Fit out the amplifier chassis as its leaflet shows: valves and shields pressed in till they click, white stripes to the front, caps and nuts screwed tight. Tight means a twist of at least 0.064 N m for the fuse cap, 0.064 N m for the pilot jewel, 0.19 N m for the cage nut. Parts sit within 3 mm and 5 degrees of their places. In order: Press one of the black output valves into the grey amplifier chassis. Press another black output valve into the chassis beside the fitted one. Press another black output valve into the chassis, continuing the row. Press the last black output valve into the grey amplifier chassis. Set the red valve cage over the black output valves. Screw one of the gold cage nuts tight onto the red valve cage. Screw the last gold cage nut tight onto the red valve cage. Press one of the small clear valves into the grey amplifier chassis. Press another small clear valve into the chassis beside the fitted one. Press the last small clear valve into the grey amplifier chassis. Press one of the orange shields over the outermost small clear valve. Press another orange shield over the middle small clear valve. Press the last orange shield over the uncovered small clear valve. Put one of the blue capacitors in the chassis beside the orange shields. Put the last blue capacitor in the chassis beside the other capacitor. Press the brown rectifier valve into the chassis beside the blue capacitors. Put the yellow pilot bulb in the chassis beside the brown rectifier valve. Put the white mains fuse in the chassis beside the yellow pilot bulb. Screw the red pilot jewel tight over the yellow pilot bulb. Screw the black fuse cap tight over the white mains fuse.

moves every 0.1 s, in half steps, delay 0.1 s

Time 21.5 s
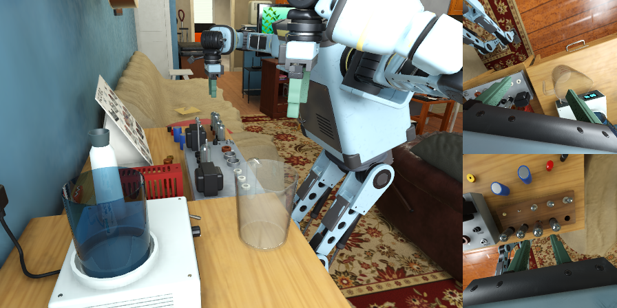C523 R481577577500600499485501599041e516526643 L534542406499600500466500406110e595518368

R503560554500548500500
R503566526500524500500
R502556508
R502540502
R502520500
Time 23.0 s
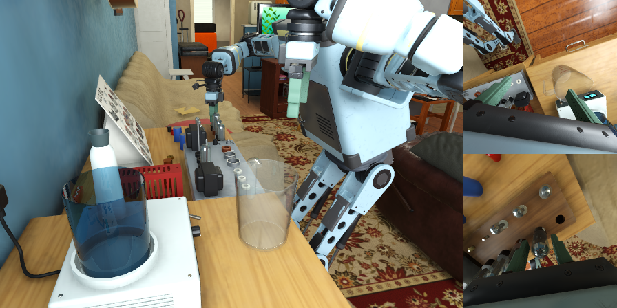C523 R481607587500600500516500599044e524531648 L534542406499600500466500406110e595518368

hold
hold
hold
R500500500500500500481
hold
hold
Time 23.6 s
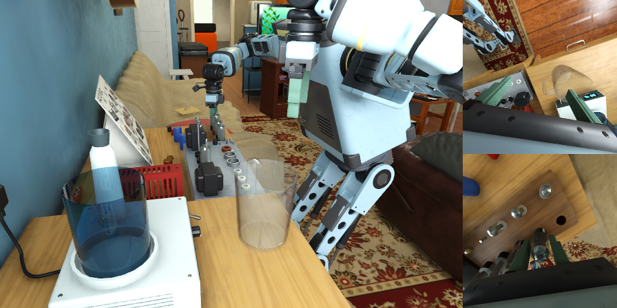C523 R481608587500600500516500599031e523532648 L534542406499600500466500406110e595517368

hold
hold
R500500500500502500494
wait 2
R500480500
R500454500
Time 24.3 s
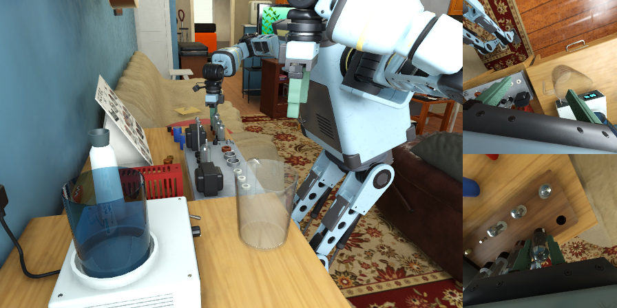C523 R481608587500600500517500599029e523532648 L534542406499600500466500406110e595518368

R502424500
R502400496500498500500
R499386490500492500500
R497382482500482500500
R498400456502454498500e455482480
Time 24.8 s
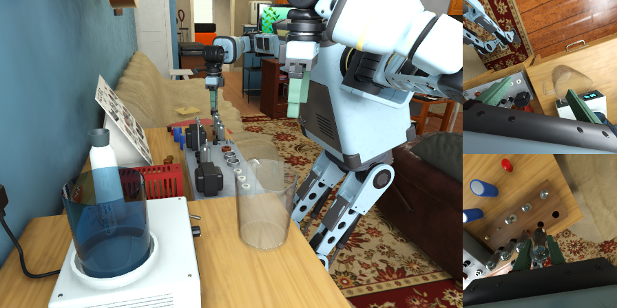C523 R481587586499600500515501599029e526528649 L534542406499600500466500406110e595517368

R500426430502426498500e432480466
R496454416500412500500
R497476414500408500500
R499484414500406500500
R501486412500406500500
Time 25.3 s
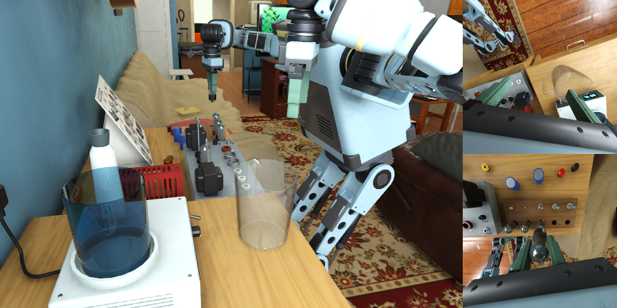C523 R481569568500600500452500588029e510524639 L534542406499600500466500406110e594518368

R499488410500406500500e431490432
R497490410498406500500e436488423
R497488408498404500500e440490421
R499490410500406500500e444494417
R499490412500408500500e452494417
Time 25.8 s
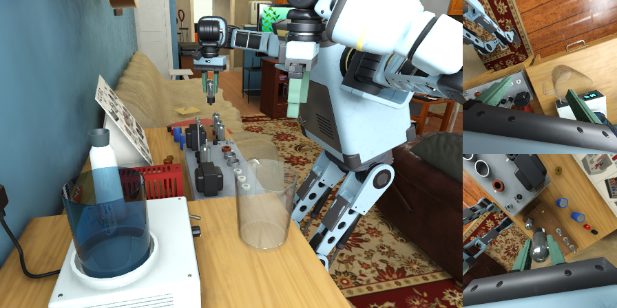C523 R481566544500600500401500517029e491521620 L534542406499600500466500406110e594518368

R499494410500406500500
R499492410498404500500
R497492410498404500500
R497490410500406500500
R499492410500406500500
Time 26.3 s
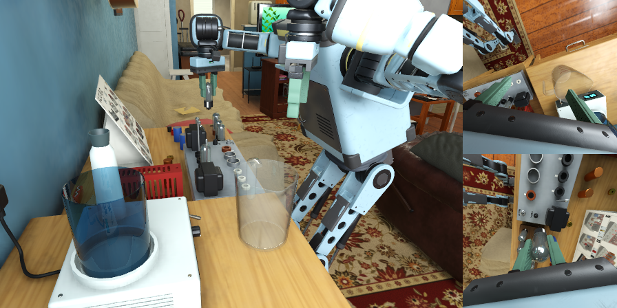C523 R480564519500600500425500434029e480521596 L534542406499600500466500406110e595517368

R499490410500406500500e487492411
R499488412498406500500e493488413
R499486412498406502500
R499488412498406502500
R499490410500404500500
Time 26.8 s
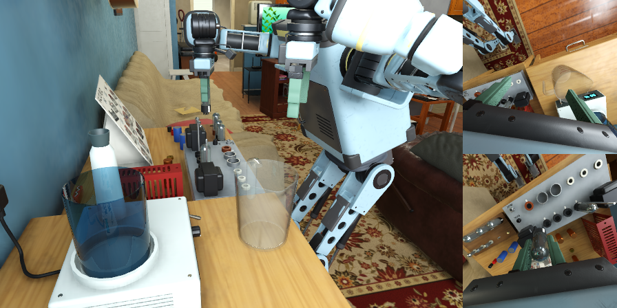C523 R480561495500600500502500400029e477519571 L534542406499600500466500406110e594518368

R499496410500406500500
R498514416500412500500
R500534428500422502500
R501556452498446502500
R499572474498472500500
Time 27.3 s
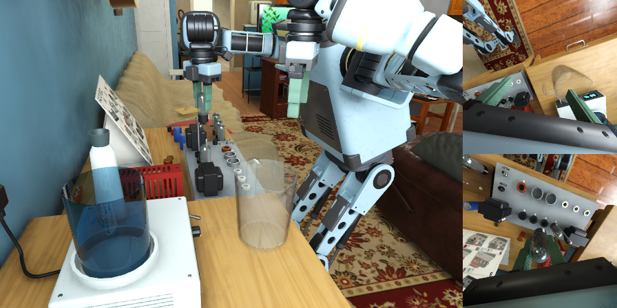C523 R480563472500600501576500435029e480520548 L534542406499600500466500406110e594518368

R496576492
R498574500500498500500
R498572502
R500568502
R500552502
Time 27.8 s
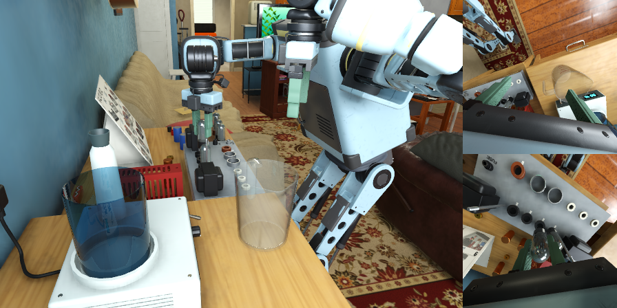C523 R479583469500600500583500445029e481531546 L534542406499600500466500406110e594518368

R500536500
R502518500
hold
R500500500
hold
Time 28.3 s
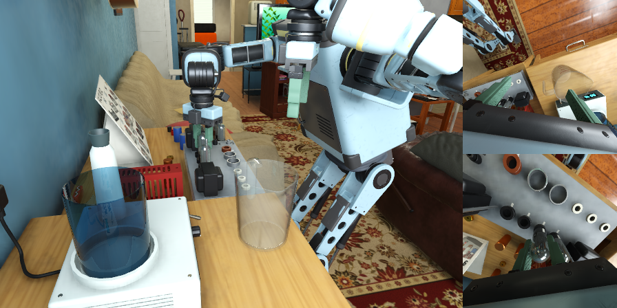C523 R480591469500600500583500445029e481535546 L534542406499600500466500406110e595518368

R500500500
R500502500500498500500
R500506500500496500500
R500508500
R500508500
R500510500
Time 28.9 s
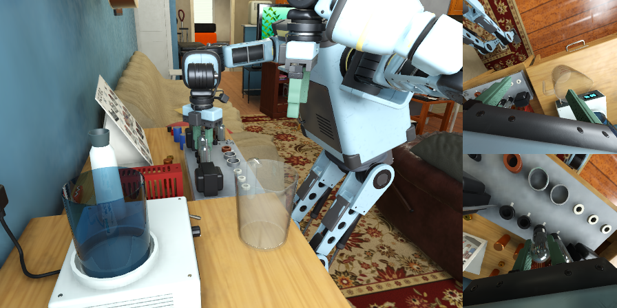C523 R480592469500600500584500446029e481536546 L534542406499600500466500406110e595518368

R500514500
hold
hold
hold
R500508500
R500512500
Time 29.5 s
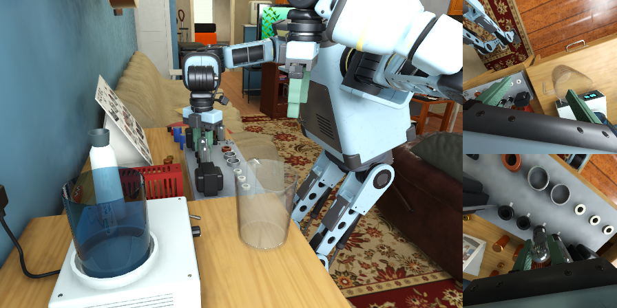C523 R480594469500600500584500446029e482537546 L534542406499600500466500406110e595518368

R500516500
R500520500
R500524500
R500524500
R500520502
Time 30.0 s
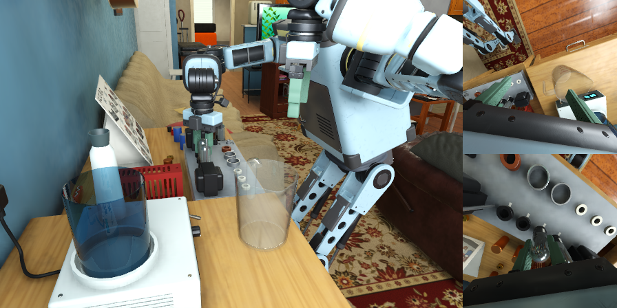C523 R480595469500600500584500446030e482537546 L534542406499600500466500406110e595518368

R498518502500500500500
R500512502
R500504502
R500498502
R500494502
hold
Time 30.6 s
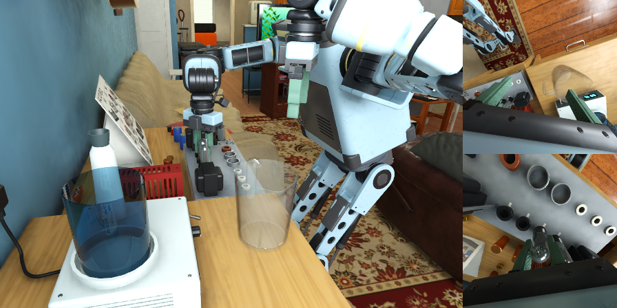C523 R480595469500600500584500446029e482537546 L534542406499600500467500406110e594518368

R500492502
hold
hold
R500492502500500500514
R500492502500500500512
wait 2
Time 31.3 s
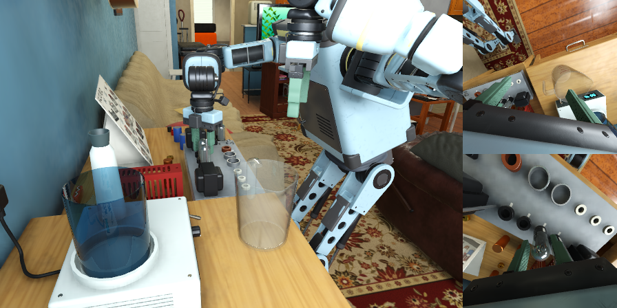C523 R480594470500600499584500446041e481537547 L534542406499600500466500406110e594518368

R500502498
hold
hold
hold
R500482500
R500458502
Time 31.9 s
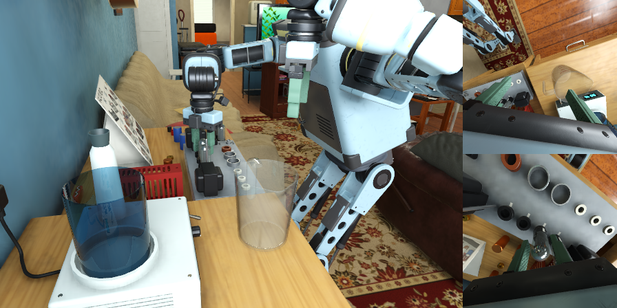C523 R480594469500600500584500446041e481537547 L534542406499600500466500406110e595518368

R500430504500504500500
R503416514502510500500
R508420546502530500500
R514440581500554500500
R516472605500570500500
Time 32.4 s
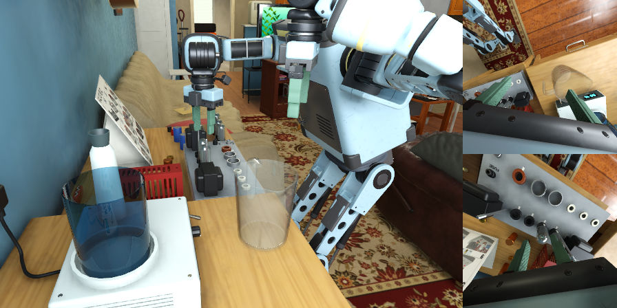C523 R481577474500600500578501437041e480528551 L534542406499600500467500406110e595518368

R518500615500578498500
R518516619500582498500
R518520617500582498500
R520518617502580498500
R522516621502582498500e522504619
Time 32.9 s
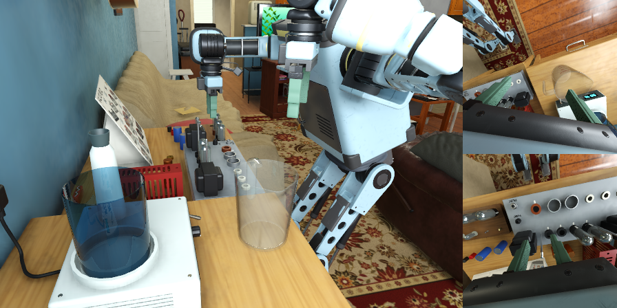C523 R485575503499600499519500402041e477529580 L534542406499600500466500406110e595518368

R520518619500582500500
R520520615500580500500
R518524607500574498500
R513530595502564498500
R508546567502544498500
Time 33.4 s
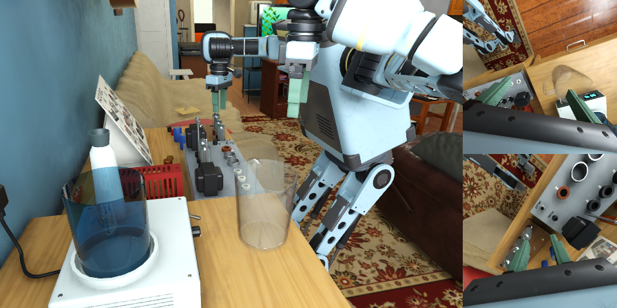C523 R490580534499600499447499415041e486531612 L534542406499600500466500406110e595518368

R506558536500524500500
R503554514500510500500
R500538504
R500520500
hold
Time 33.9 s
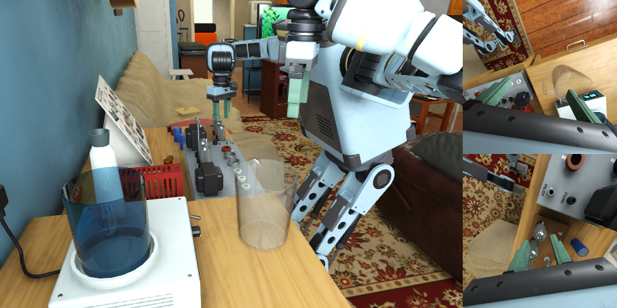C523 R491592544500600500430500429041e493537621 L534542406499600500467500406110e595518368

hold
hold
R498518500500500500506e500502498
R498540500e502510500
R498556500
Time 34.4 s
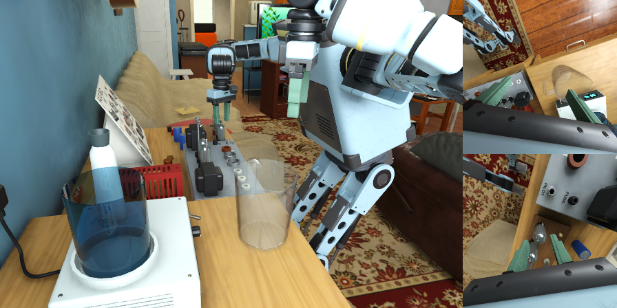C523 R491596544500600500430500429047e493538621 L534542406499600500466500406110e595518368

R496560500500500500497
R498552500
R500538500
R500520500
hold
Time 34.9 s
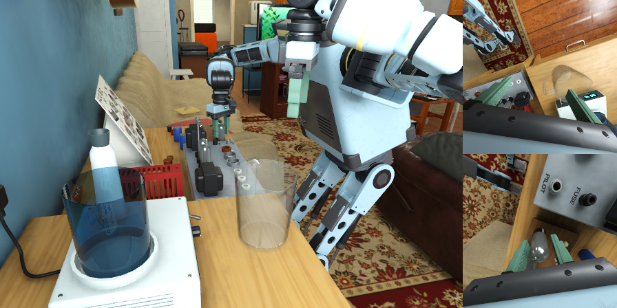C523 R491609544500600500430500429044e494544621 L534542406499600500466500406110e595518368

hold
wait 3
R500500500500500500481
hold
hold
hold
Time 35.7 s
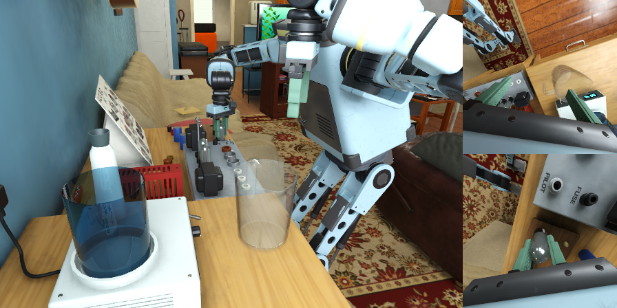C523 R491609544500600500430500429030e494544621 L534542406499600500466500406110e595517368

hold
R500500500500500500494
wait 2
R500478500
R502452500
R500420498500498500500
R498398492500492500500
R494390470500476500500e472446470
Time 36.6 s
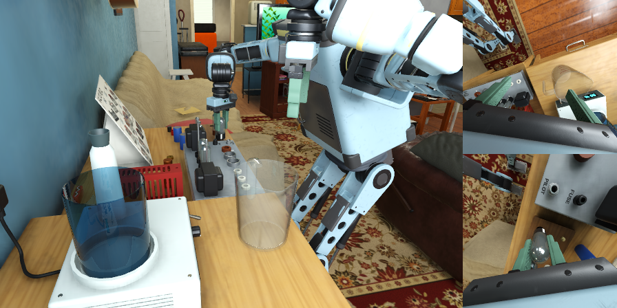C523 R491599544500600500430500428029e493540621 L534542406499600500466500406110e595518368

R491396445502456498500
R486416415502434498500
R482432391500418500500
R476444383500410500500
R474446380500408500500
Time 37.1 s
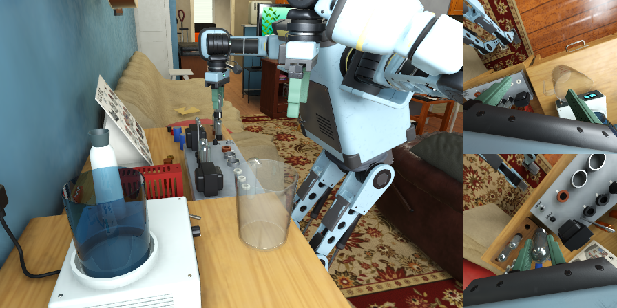C523 R488574527500600500471500404029e482529603 L534542406499600500466500406110e595518368

R476448381498408500500e476468381
R476448383498406502500e488466383
R476452385498408502500e498460386
R476462391498412500500e508452396
R479500411500428500500e510476416
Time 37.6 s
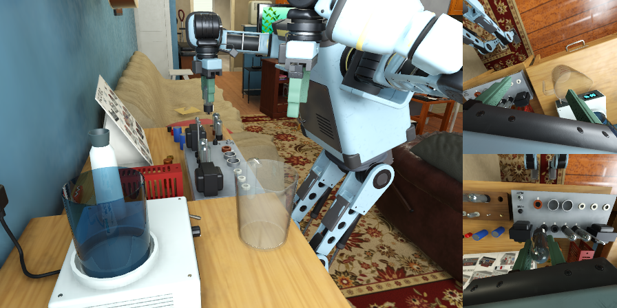C523 R481560495500600500554500416029e477520570 L534542406499600500466500406110e595517368

R483538435498446502500
R490568467498470502500
R493578490498488502500
R496580500
R498578502500500500500
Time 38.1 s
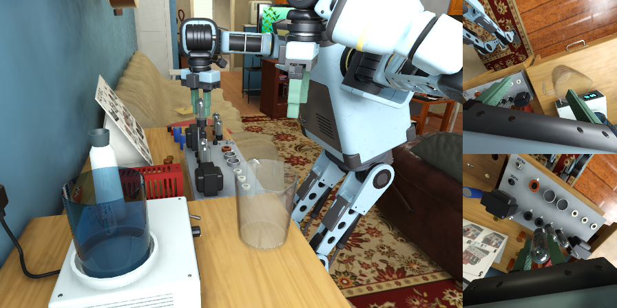C523 R478570480500600500584500446029e478522557 L534542406499600500466500406110e595517368

R500574502
R500568502
R502554502
R500538502
R500520500
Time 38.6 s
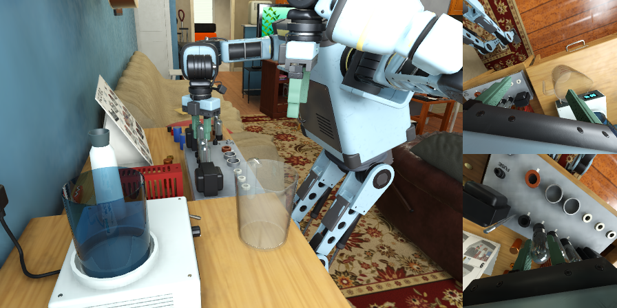C523 R478589480500600500584500446029e478532557 L534542406499600500466500406110e595517368

R500506500
hold
hold
R498502502
R494506502
R496508502
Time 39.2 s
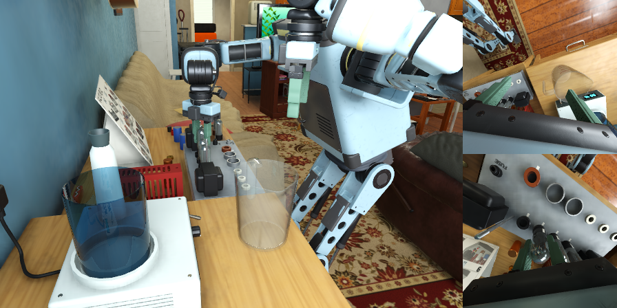C523 R478591480500600500584500446029e478533557 L534542406499600500466500406110e595517368

R498508500
R498512500
R500514500
R500512500
hold
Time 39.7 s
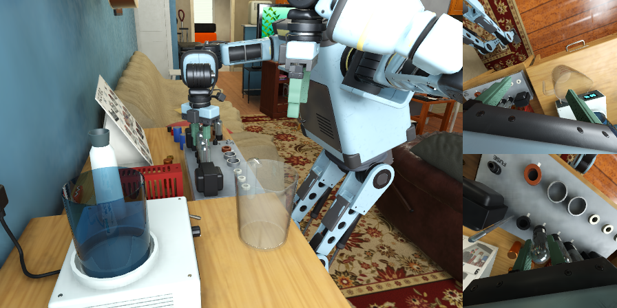C523 R477594480500600500584500446029e479535557 L534542406499600500466500406110e595517368

hold
R498508502
R498512502
R498518502
R498522502
R498526502
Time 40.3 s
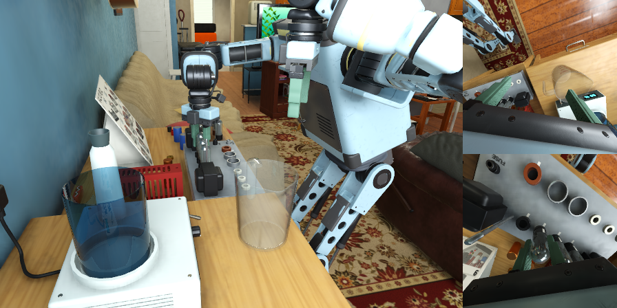C523 R477595480500600500584500446029e479535557 L534542406499600500466500406110e595517368

R498526502
hold
hold
R498514502
R498506502
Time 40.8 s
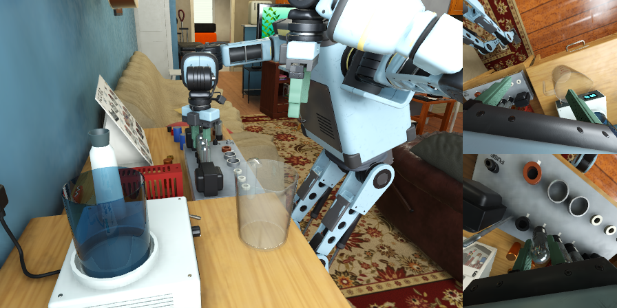C523 R477596480500600500584500446029e479536557 L534542406499600500466500406110e595517368

R498500504
R498496504
R498494504
hold
hold
R500494502502502502515
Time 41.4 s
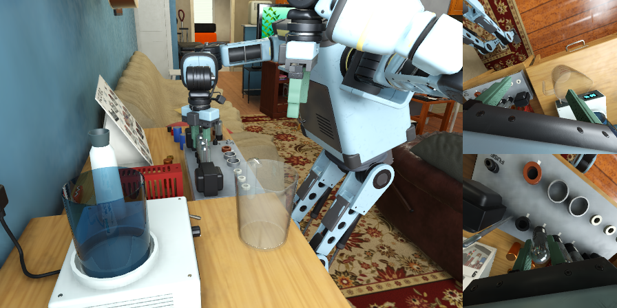C523 R477596480500600499584499446029e479536558 L534542406499600500467500406110e595517368

R500494502502502502512
R500498502
hold
hold
hold
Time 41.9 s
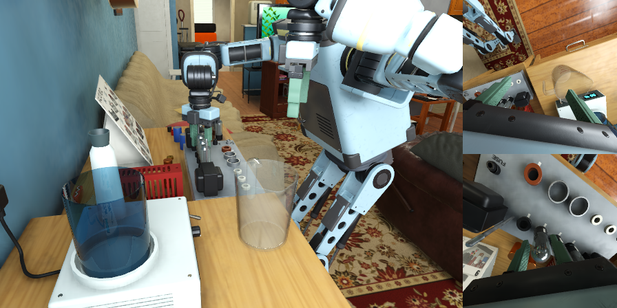C523 R477595481499600500584500445041e479535558 L534542406499600500466500406110e595517368

hold
R500482500
R500460498
R500430500
R502412506500506498500
R502410530500530498500
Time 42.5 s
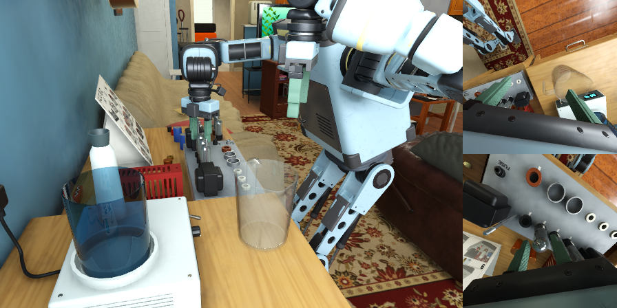C523 R477587481499600500584500445041e478531558 L534542406499600500466500406110e595517368

R507424556500556500500
R510456577500576500500
R513486589500586500500
R515506595500590498500
R515512595500592498500e507500595
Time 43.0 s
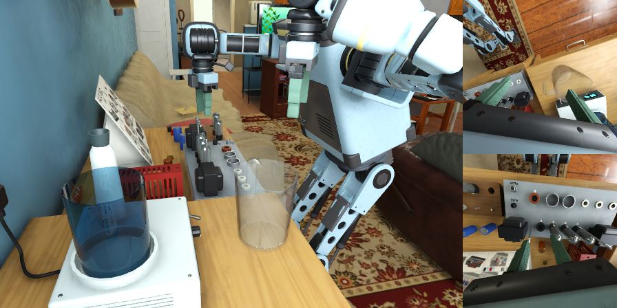C523 R479571496499600500544500410041e477523573 L534542406499600500466500406110e595517368

R513514595502592498500
R513514595502592498500
R511514593500590500500
R511514591500590500500
R511514591500592498500
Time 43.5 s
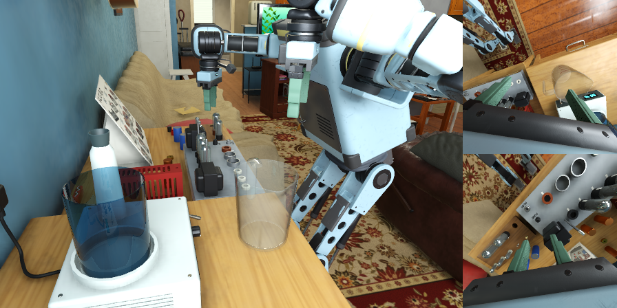C523 R482574522500600500461500408041e481525599 L534542406499600500466500406110e595518368

R513514591500592498500e545502593
R513514593502592500500e551500589
R513514591502590500500e557502587
R514526585500582498500
R512538575500572500500
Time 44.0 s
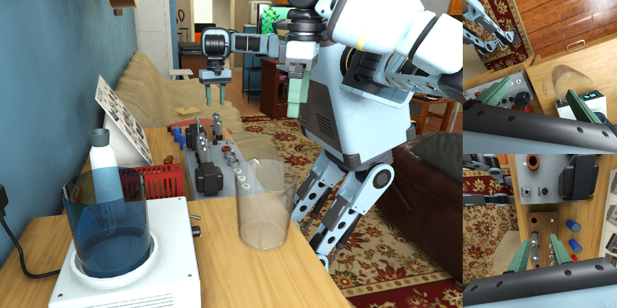C523 R486578546500600500405500469041e494526623 L534542406499600500466500406110e595517368

R507552552502548500500
R505560528502526500500
R501552510
R500538502500502500500
R500520500
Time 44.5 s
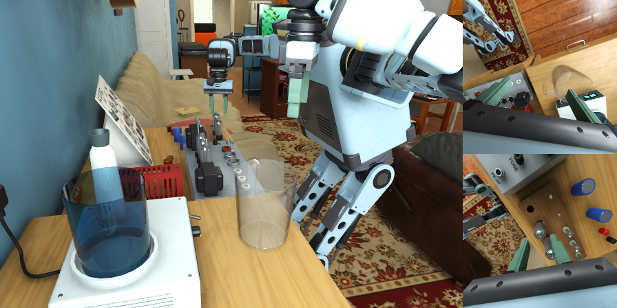C523 R488591559500600500400500508041e503531634 L534542406499600500467500406110e595518368

hold
hold
R500520500500500500506
R500540500
R502554500500500500497
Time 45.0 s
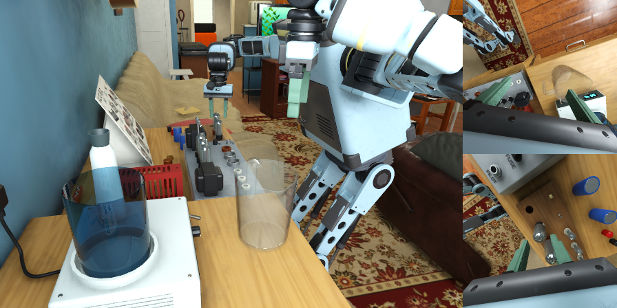C523 R488595559500600500400500508047e503533634 L534542406499600500466500406110e595517368

R502556500e496514496
R502548500
R498534500
R498518500
hold
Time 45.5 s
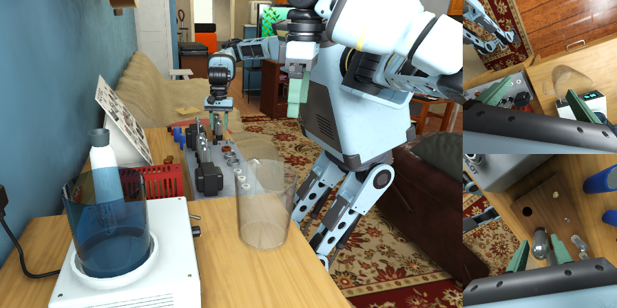C523 R488608559500600500400500508044e503537632 L534542406499600500466500406110e595518368

hold
R502500500500500500481
hold
hold
hold
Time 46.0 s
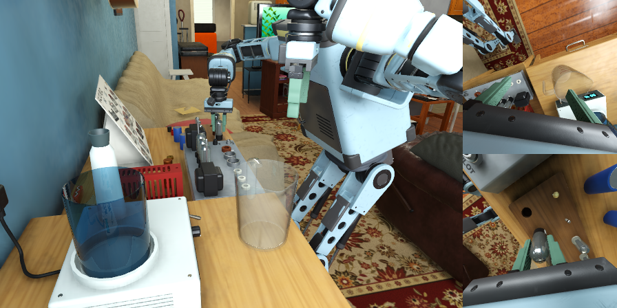C523 R488609559500600500400500508030e503537632 L534542406499600500466500406110e595518368

hold
R500500500500500500493
R500500500500500500504
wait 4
R500480500
R498456500500498500500
R495430490500488500500
R493416476500474500500
R490414455500448500500
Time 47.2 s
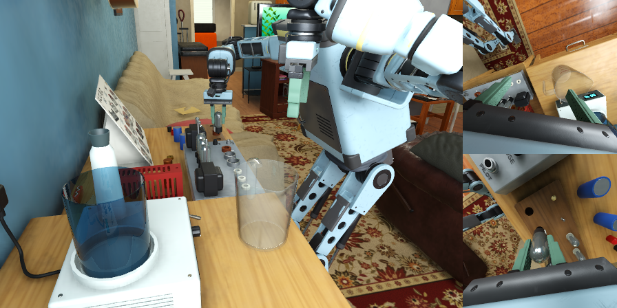C523 R487598557500600500400500502030e503534633 L534542406499600500466500406110e594518368

R487420439500424500500e451466447
R484434431500414500500
R486446429500410500500
R488454429500408500500
R488458427500408500500
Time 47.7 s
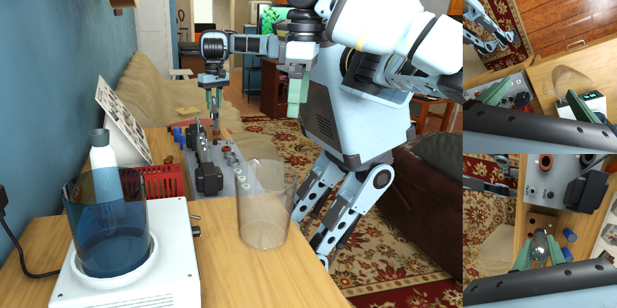C523 R484579540500600500425500434030e491527619 L534542406499600500466500406110e594518368

R486460427500408500500e464478428
R486460427500408500500e468476426
R486460427500408500500e472478426
R488462429500408500500e476484425
R486458429500406500500e482480429
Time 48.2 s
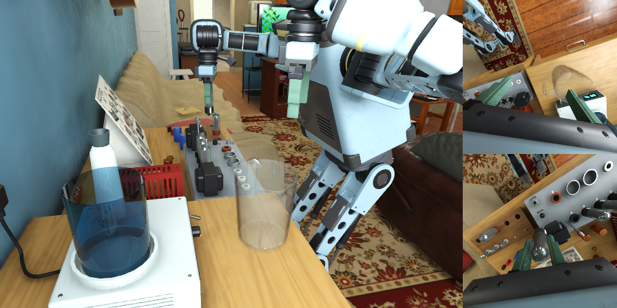C523 R480568521500600500501500400030e481522599 L534542406499600500466500406110e595518368

R486458427498408500500
R488460427498408500500
R488464431500408502500
R486476431500408502500
R486496433500414500500
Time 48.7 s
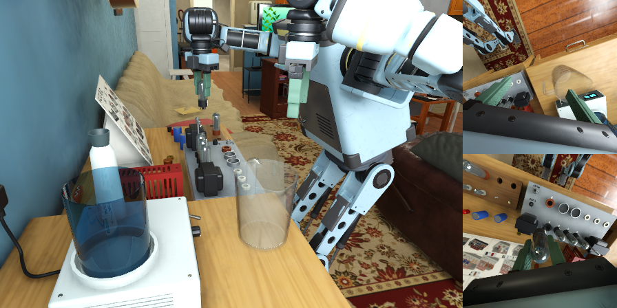C523 R477558502500600500577500436030e477517579 L534542406499600500466500406110e595517368

R489530447500434500500
R492556466498458502500
R497568484498478502500
R500568496
R500570500500500500500
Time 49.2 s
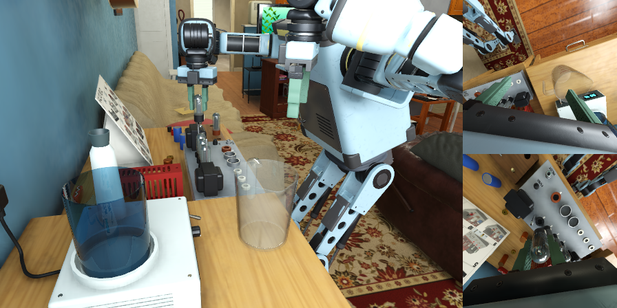C523 R475569491500600500597500475030e477523568 L534542406499600500466500406110e595517368

R500572502
R500570500e500530504
R500564500
R498550500
R498534502
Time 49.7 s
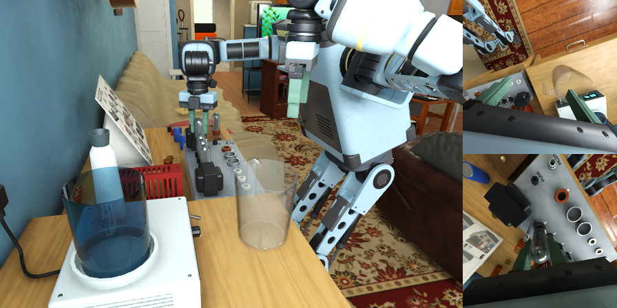C523 R475588491500600500597500475030e477532568 L534542406499600500466500406110e595518368

R500518502
hold
hold
R502502498500492500500
R502506498500486500500
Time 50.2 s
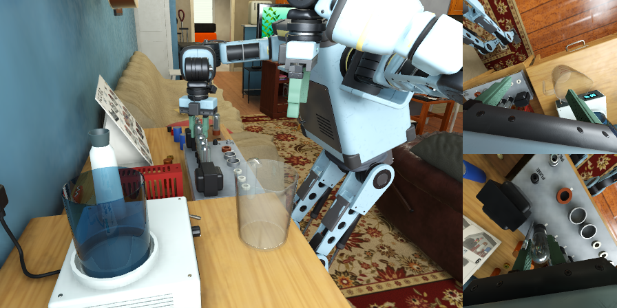C523 R475591492500600500597500475030e477534569 L534542406499600500466500406110e595518368

R502510498500490500500
R500510500
R500514500
R500516500
hold
